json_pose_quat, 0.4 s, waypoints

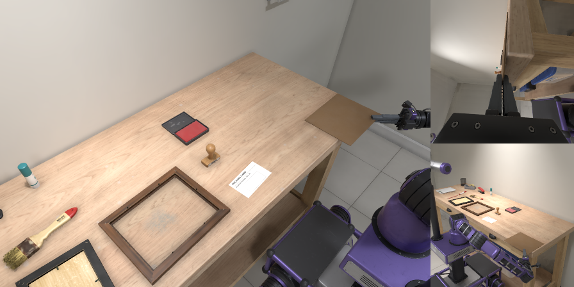R 294 -400 4, 71 70 0, 0 0 -100, 2. Camera 67 650 780, 50 -48 -72, -69 -72 0
{"arm": {"position": [0.294, -0.400, 0.004], "rotation": [0.654, -0.651, 0.272, -0.272], "gripper": 0.002}}

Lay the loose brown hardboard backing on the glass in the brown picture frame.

{"arm": {"position": [0.317, -0.376, 0.052], "rotation": [0.655, -0.650, 0.271, -0.273], "gripper": 0.000}}
